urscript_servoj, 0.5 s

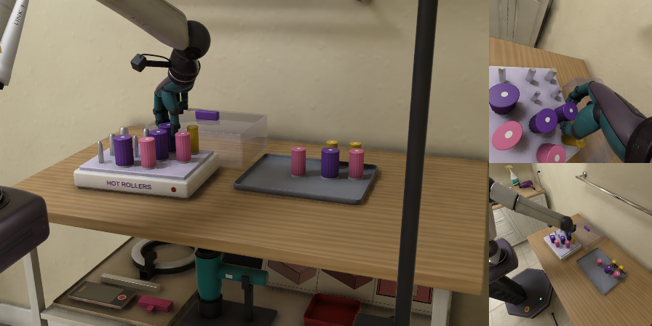R joints 22 32 -9 93 51 56 -105, 544 -137 101, 0 0 -100, 71 71 0, 40, tips 15 19 124, 24 74 126, 7 74 125, -10 41 65, -22 39 59. Torso joints 596. Base. Camera -653 -699 488, 90 29 -34, 30 -95 -2
servoj([0.3831, 0.5597, -0.1643, 1.6234, 0.8912, 0.9840, -1.8273])
rq_move(149)
set_thumb([0.015, 0.019, 0.124])
set_index([0.024, 0.074, 0.126])
set_middle([0.007, 0.074, 0.125])
set_ring([-0.010, 0.041, 0.065])
set_little([-0.022, 0.039, 0.059])
set_torso([0.596])
set_base([0.000, 0.000, 0.0000])

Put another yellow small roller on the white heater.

servoj([0.3880, 0.5107, -0.2051, 1.5308, 0.8416, 1.0550, -1.6706])
rq_move(162)
set_thumb([0.015, 0.021, 0.124])
set_index([0.024, 0.072, 0.126])
set_middle([0.006, 0.072, 0.125])
set_little([-0.021, 0.039, 0.059])
set_base([0.000, 0.000, -0.0001])
